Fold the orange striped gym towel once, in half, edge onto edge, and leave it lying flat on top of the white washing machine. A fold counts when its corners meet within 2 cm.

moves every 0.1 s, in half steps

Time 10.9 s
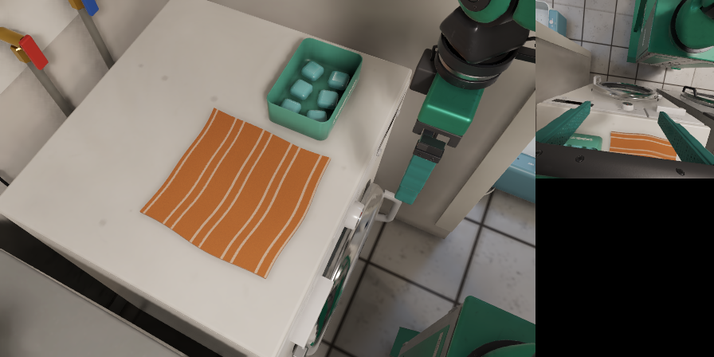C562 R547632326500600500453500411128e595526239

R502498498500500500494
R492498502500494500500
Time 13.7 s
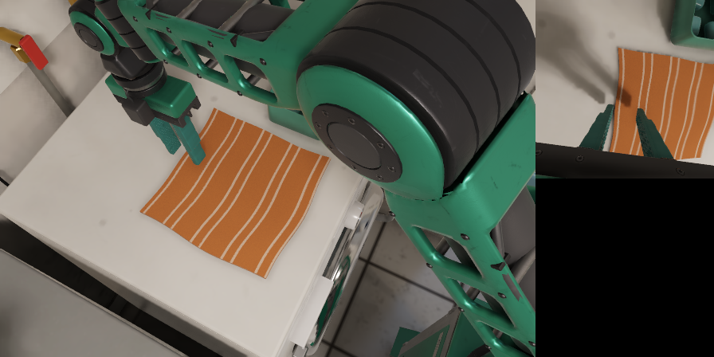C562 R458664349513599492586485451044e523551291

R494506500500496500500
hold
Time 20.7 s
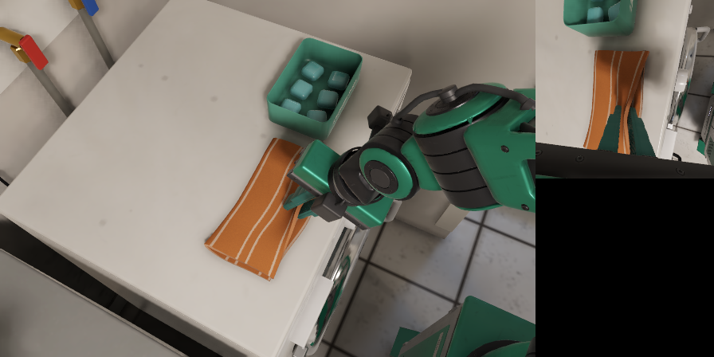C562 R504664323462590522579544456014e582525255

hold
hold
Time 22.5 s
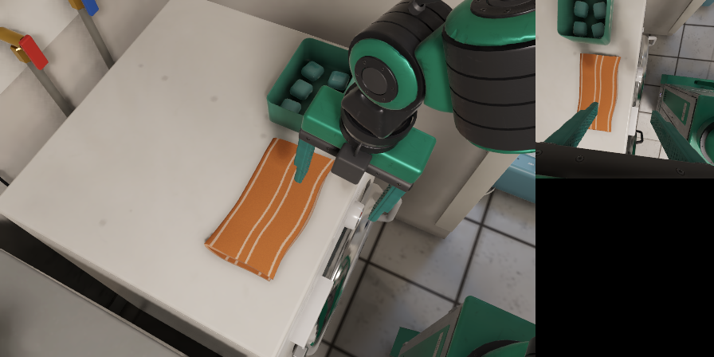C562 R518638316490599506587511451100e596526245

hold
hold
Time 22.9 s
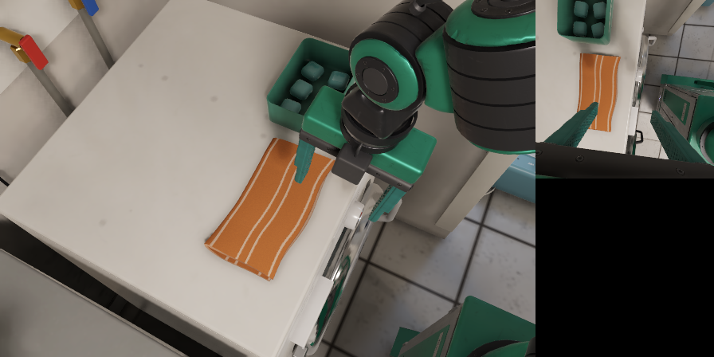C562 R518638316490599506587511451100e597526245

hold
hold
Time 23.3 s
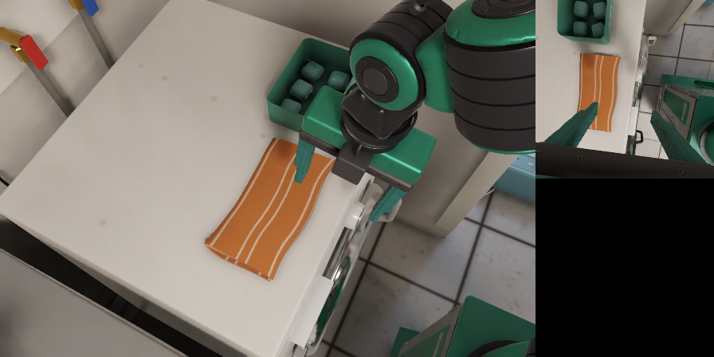C562 R518638316490599506587511451100e597526245

hold
hold
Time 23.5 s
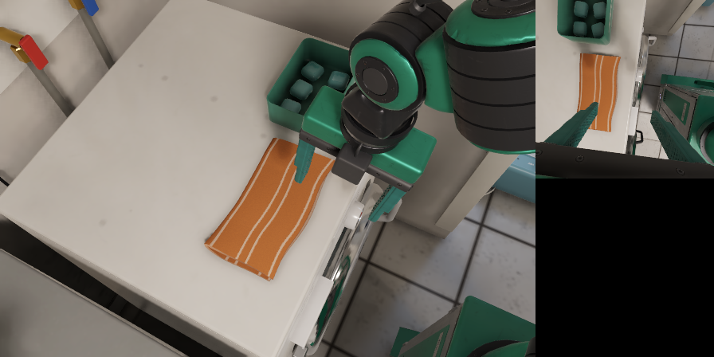C562 R518638316490599506587511451100e597526245

done
